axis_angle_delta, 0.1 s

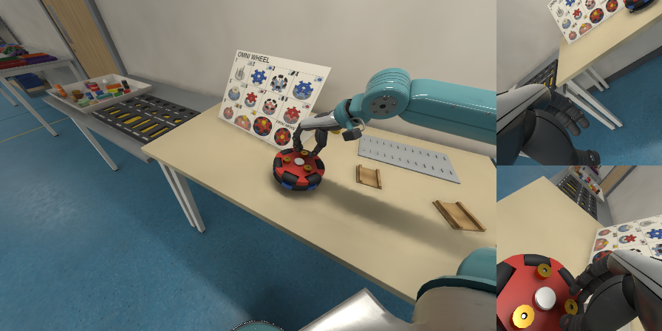R 479 -336 96, 3 0 -100, 95 32 3, 27, tips 15 26 124, 24 68 126, 6 68 126. L 363 361 173, 0 0 -100, -82 58 0, 31, tips 15 -24 125, 24 -70 126, 6 -70 125. Base. Head -23 44. Camera 190 -32 407, 66 -27 -70, -38 -92 0

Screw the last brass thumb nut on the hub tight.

right position: 0.1 0.0 0.0; rotation: 0.03 0.01 1.00 23.5; thumb: 0.0 0.0 0.1; index: 0.0 0.0 0.0; middle: 0.0 0.0 0.0
left position: 0.0 0.0 0.0; gripper: 3.1; thumb: 0.0 0.0 0.0; middle: 0.0 0.1 0.0
head: 0.2 0.0
